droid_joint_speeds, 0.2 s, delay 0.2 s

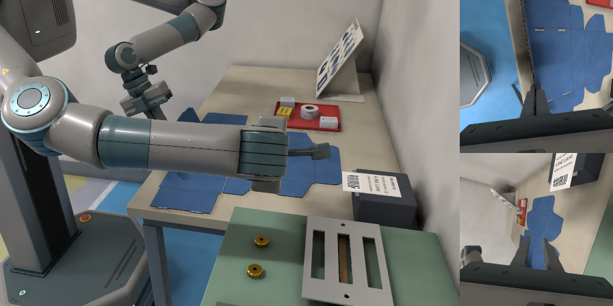R joints 61 32 -49 45 -64 85 1, 754 -227 919, 1 87 -50, 0 -50 -87, 32. L joints 77 5 -110 122 -134 93 33, 454 -51 820, 42 0 -91, 91 1 42, 3. Torso joints 725. Base. Camera 806 -909 1313, -19 85 -50, 98 21 -1

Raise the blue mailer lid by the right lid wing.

[0.00, 0.00, 0.00, -0.01, 0.00, 0.00, -0.01, 0.75, 0.01, 0.15, 0.09, 0.27, -0.10, -0.04, 0.11, 1.00, 0.000, 0.000, 0.000, 0.00]
